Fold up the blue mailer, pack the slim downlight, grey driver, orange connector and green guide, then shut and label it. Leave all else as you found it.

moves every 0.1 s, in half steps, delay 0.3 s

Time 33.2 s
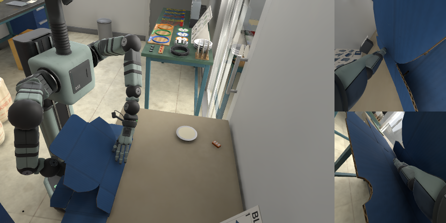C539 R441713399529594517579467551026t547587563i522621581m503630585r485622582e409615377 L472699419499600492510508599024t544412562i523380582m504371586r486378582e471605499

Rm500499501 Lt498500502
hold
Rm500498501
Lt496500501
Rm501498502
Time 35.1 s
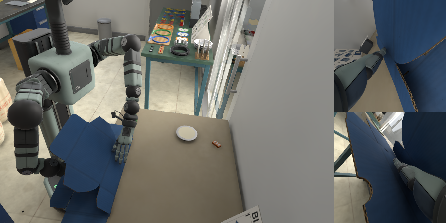C539 R441713400529594518579466551025t547587563i523621581m504629585r485622582e409615376 L472699419498600492510508599024t544412562i523380582m504371586r486378582e471605499

R499504502i500500499 Lt497500502
R498508499 Lt498500502
R498510499 L502504501
Ri500499501m500497504 L499508502t497500501
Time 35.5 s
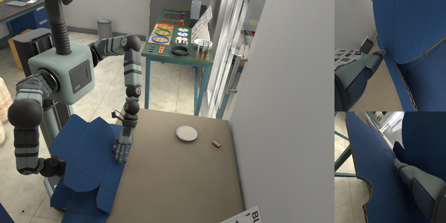C539 R441713400529594518579466551025t547587563i522620582m503629585r485622582e409615376 L472699419498600492510508599024t543412562i523380582m504371586r486378582e471605499

R499506502m500495505r500499501 L496510502
L496512502
Rr500498502 L496512502t497500502
Rm500495506
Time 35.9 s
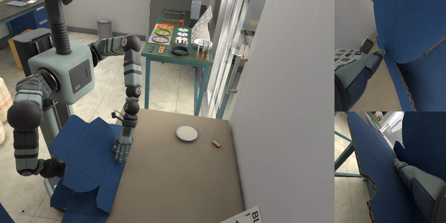C539 R441714399530594518579466551027t547587563i522621580m504631584r485623580e409616376 L472699419498600492509508599023t543412562i523380582m504371586r486378582e471605499

Lt497501503
Rm500494507r500498503
Rm500494506
Rm500493507 Lt497501504
Ri500498502
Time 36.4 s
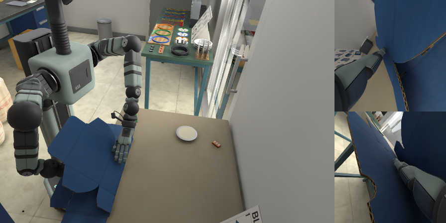C539 R441714400530594518579465551026t547587563i522621580m504630584r485622581e409616376 L471700419498600491509509599023t542411561i523380582m504371586r486378582e472606499

Ri500498503r500499501 Lt497502504
Lt498502504
Rm500493507
Rr501498502
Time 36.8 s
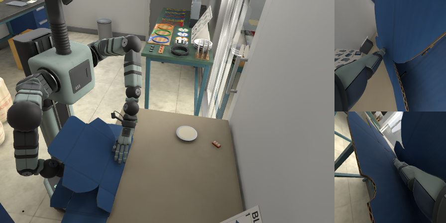C539 R441714400530594518579465551026t547587563i522621580m504630584r485622581e409616376 L471700419498600491509509599023t542411562i523380582m504371586r486378582e472606499

Rm500493508r501497503 Lt497502504
Ri501498503
hold
Rm500492508 Lt497502504
Ri500496504
Ri500495505 L501510503
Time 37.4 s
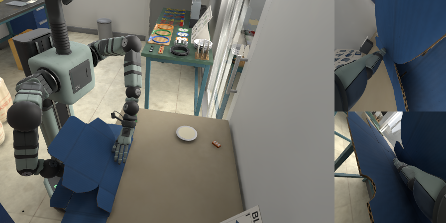C539 R441713400530594518579465551026t547587563i523621581m504630585r485622582e409616376 L471700419498600491509509599023t542412562i523380582m504371586r486378582e472606499

Ri500496504 Lt498502504
Ri500499501
Ri500499501
hold
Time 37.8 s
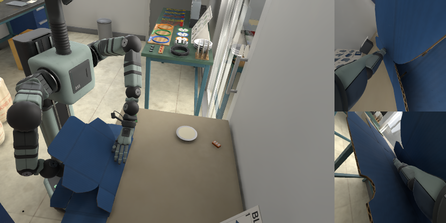C539 R442713400530594518579465551025t547587563i523620582m504629586r485621582e409616376 L471700419498600491509509599024t542412562i523380582m504371586r486378582e472606499

hold
hold
Rr500498503
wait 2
Ri500498502r500499501
Rm500492508
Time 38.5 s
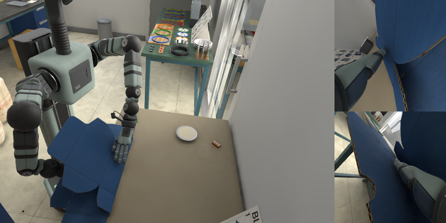C539 R442713400530594518579465551025t547587563i523621581m504629585r485622582e409616376 L471700419498600491509509599024t543412562i523380582m504371586r486378582e472606499

hold
hold
Rr500498502
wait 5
Rm501492509
hold
Ri500498503
Rm500491509 L509508496500498496500
Rm500490510 L525506484491498495500
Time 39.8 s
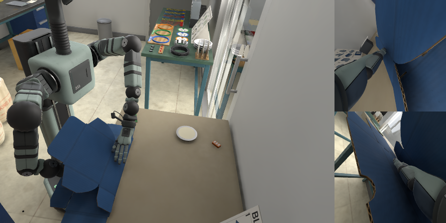C539 R441713400530594518579465551025t547587563i523621581m504629585r485622582e409616376 L471700419498600491509509599024t543412562i523380582m504371586r486378582e472606499

Ri500499501 L541506477483498497500t497501504
Ri500498502m501491509 L550504478478498499500
Rr500499501 L555502485478496499500t490499503
Ri500499501m501491508 L555504492482496499500t487498504
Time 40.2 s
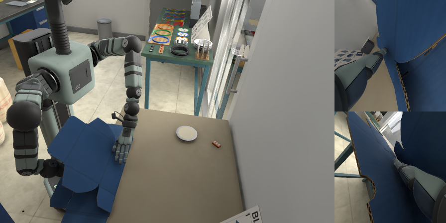C539 R441713400530594518579465550025t547587563i522620582m503629586r485621582e409616376 L472700418498599487510513599026t548414563i523380582m504371586r486378582e473608500

Ri500498501 L551510499487494499500
Rm501492507 L544516504492494498500t485498506
Ri500498502 L535520506496492495500t485498507
Ri500497503 L525524509500488496500t489500507
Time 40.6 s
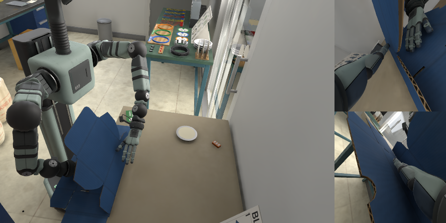C539 R441713400530594518579465550025t547587563i522620582m503629586r485621582e409616376 L481698414496595469510531595028t557417560i523380582m504371586r486378582e479615504

Rm501492509 L519522511502486497500t493501507
Ri500497503m501491509 L515504513501488498500t501499500
Rm501492509 L518502524501492498500t503499498
L524504534504496498500t503499497
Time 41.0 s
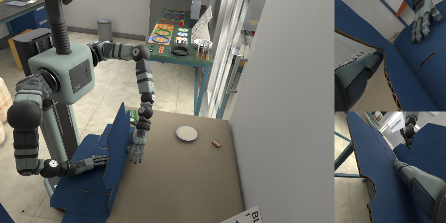C539 R442713400530594518579465550025t547587563i522620581m504629585r485622582e409616376 L488700414497593464506537593025t545414564i523380582m504371585r486378582e482620506

Ri500498503 L528504553505500498500
Rm500491508 L522500575504504500500
Ri500497504 L517494592504504500500
Ri500498503 L512492604504504500500
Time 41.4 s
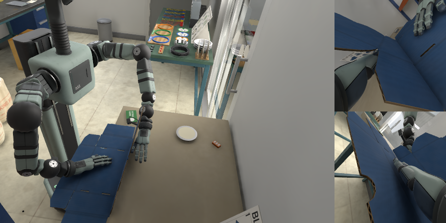C539 R442713399530594518579465551025t547587563i523620581m504629585r485622582e409616376 L492702418501594465500535594025t546413563i523380582m504371585r486378582e483619509

L508488608504504500500e509468577
Ri500499502m501491509r500499501 L501488611504504500500e506470582
R495498502496500507500i500496504 L492490611506498501500
R493480501494500510500i499495505 L481490606509488500500
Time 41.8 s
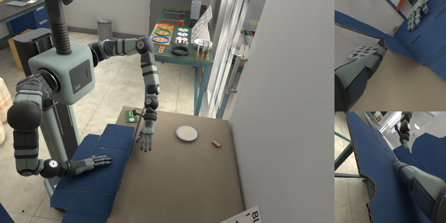C539 R442713400530593518579465550025t547587563i523620582m504629586r485621582e409616376 L496701436500595468503532595024t547413562i523380582m504371585r486378582e485613520

R484466500493500512500i500499501 L462488596512482500500
R467460502494500510500i500502498r500501499 L437482579515478502500
R443464500495500509500i501504495m500500501 L416476551521480503500
R415474496496502507500i500504495m499506494e455466498 L403468516526482503500
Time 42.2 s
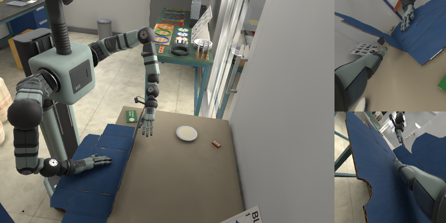C539 R441712399528594517580467551022t547587563i522617585m504626589r485621583e409613377 L495699459501596472500528596024t547413562i523380582m504371586r486378582e485605536

R395482491497504505500m499507493e436478487 L397466492528484504500
R386486490498504503500e438490483 L393464483528486504500
R409490494m500503496e451494488 L415472488523488504500
R452494500m500502498 L456486496
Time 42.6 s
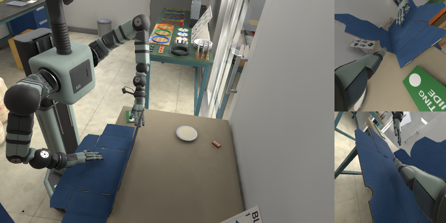C539 R430705399522597513582474551021t547587563i522618585m504623592r485622582e406604380 L480694470502599485486515598024t547413562i523380582m504371585r486378582e476591538

hold
hold
L502500504500500500500
Ri501502497
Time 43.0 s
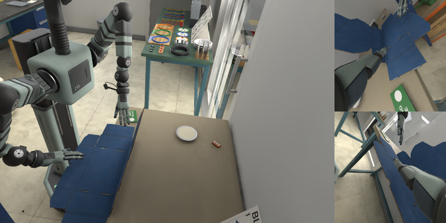C539 R411703397521597512583475550024t547587563i522618585m504628586r485622582e395602377 L462689468501600501478499597024t547413562i523380582m504371585r486378582e459577523

hold
hold
hold
L502502504
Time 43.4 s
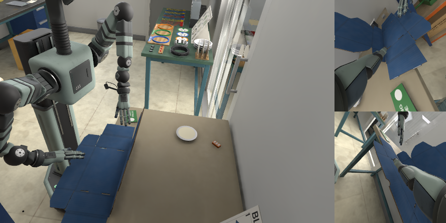C539 R412703397521597512583476550024t547587563i522618584m504629586r485622582e395602377 L463689468501600501477499597024t547413562i523380582m504371585r486378582e459577523

L501502503
hold
hold
Lt502501500i499500501
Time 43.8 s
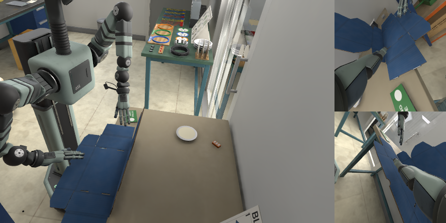C539 R412703397521597512583476550024t547587563i522618585m504629586r485622582e395602377 L463689468501600501478499597024t547413562i523380582m504371585r486378582e459578523

Lt515514508i498506507m500505504r500502502
Lt519538524i497514514m500513512r501508508
Lt503562536i496526519m500525515r502516513
Lt467576535i497520514m500528513r503521515
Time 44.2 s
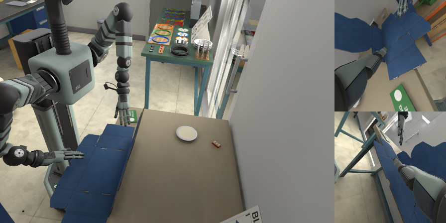C539 R412703397521597512583476550024t547587563i522618585m504629586r485622582e395602377 L463689468501600501478499597025t547413562i523380582m504371585r486378582e459578523

Lt450564519i498517509m500525508r503523512
Lt459538505m500515504
Lt479519498r501509503
hold
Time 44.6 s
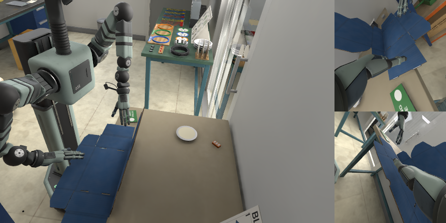C539 R412703397521597512583476550024t547587563i522618585m504629586r485622582e395602377 L463689468501600501478499597058t555471599i518403601m504395601r487393595e459578523

Lt496503499e512506511
Lt498501500e536518534
Le555532552
Le561544558
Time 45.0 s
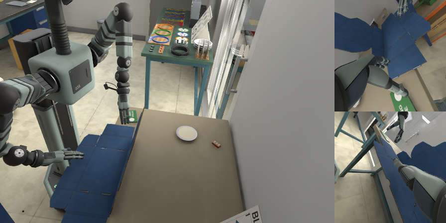C539 R412703397521597512583476550024t547587563i522618585m504629586r485622582e395602377 L463689468501600501478499597081t514510604i518411604m504410605r489410602e460578524

Le558550551
Le556556548
Le550558542
Le547564538
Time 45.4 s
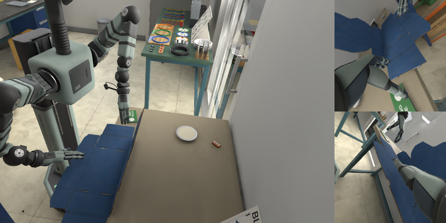C539 R412703397521597512583476550024t547587563i522618585m504629586r485622582e395602377 L463689468501600501478499597081t513510603i518411604m504410605r489410602e472586535

Le543568534
Le538570526
Le534570521
Le530572517
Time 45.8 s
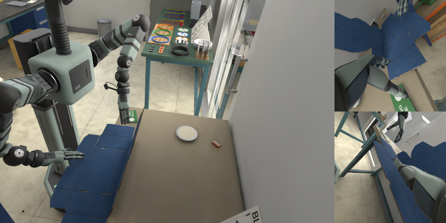C539 R412703397521597512583476550024t547587563i522618585m504629586r485622582e395602377 L463689468501600501478499597081t513510603i518411604m504410605r489410602e479595542

R497500501 L497500501t500496501i500501500r500502500e527574513
R470514492504498493500 L496498475498500499500t500492501i500504501m500504500r500505500e517544478
R431532479512494484500e408558459 L494496434497500498500i500505501m500505500r500506500
R407550473517492475500e373586456 L487494405497500498500i500507501m500505500r500506500
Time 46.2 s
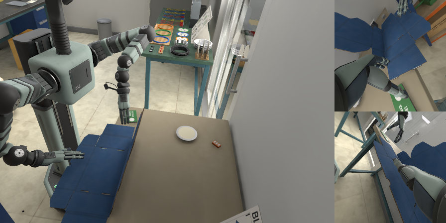C539 R412703397521597512583476550024t547587563i522618585m504629586r485622582e395602377 L463689468501600501478499597081t513510603i518411604m504410605r489410602e487610547

R406562472518492473500e368600469 L486494395494500499500m500505500r500505500
R437578485517494475500e380614485 L489494397494500499500t500498500i500501500m499500500
R480592503515496478500e397618499 L493494404494500499500t500501500i500500499m499502500r500501500
R504572509510500487500 L493494404494500499500t499500500i500501500m500502500
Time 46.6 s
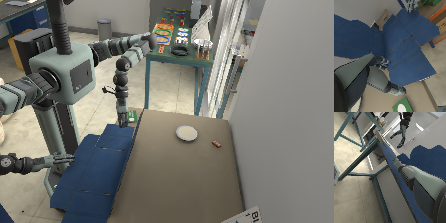C539 R401708394530593519578464551024t547587563i522618585m504629586r485622582e380612371 L462689457501600499477501597074t513503604i518417605m504415605r490416602e489615536

R504532505503502495500 L492494401494500499500t499500500i500501500m500503500
L492498401494500499500
R499498502 L494500402492500498500
L499518409498500499500t501500500e468532427
